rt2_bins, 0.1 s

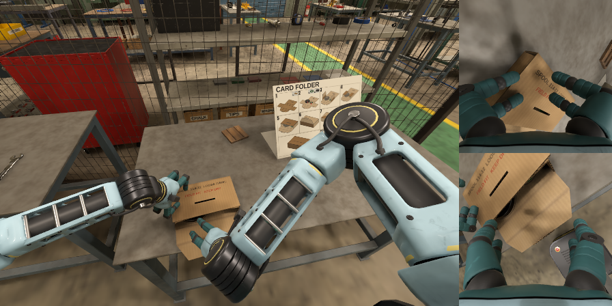R 326 -19 70, 52 5 -85, -50 -79 -35, 112, tips 19 -66 131, 19 66 131, -19 66 131, -19 -67 131. L 499 89 57, 46 -24 -86, 67 -54 51, 41, tips 19 29 113, 19 -29 113, -19 -26 111, -19 29 113. Base. Camera 132 -14 584, 70 -13 -70, -18 -98 0

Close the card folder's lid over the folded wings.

0 127 128 126 141 130 108 0 128 128 128 128 128 128 128 128 128 128 128 128 128 128 128 128 128 128 161 128 128 128 128 128 128 128 126 129 128 128 128 128 128 128
